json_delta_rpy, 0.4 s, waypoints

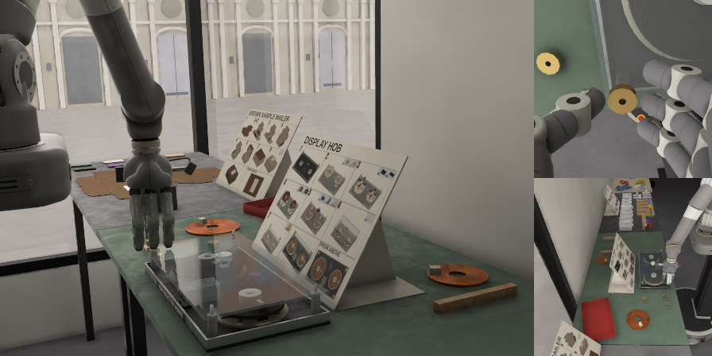R 324 257 936, 0 0 -100, -8 -100 0, 32, tips 0 -29 176, 30 26 178, 0 27 178, -30 26 178. Base. Camera 143 -1006 1292, 33 93 -19, 94 -34 -4

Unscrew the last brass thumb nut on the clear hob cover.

{"arm": {"position": {"x": -0.1, "y": 0.0, "z": -1.3}, "rotation": {"roll": -0.2, "pitch": -0.4, "yaw": -53.7}, "thumb": {"thumb_x": 0.0, "thumb_y": -0.2, "thumb_z": 0.3}, "index": {"index_x": 0.0, "index_y": -0.3, "index_z": 0.1}, "middle": {"middle_x": 0.0, "middle_y": 0.7, "middle_z": 0.0}, "ring": {"ring_x": 0.0, "ring_y": -0.3, "ring_z": 0.0}}}
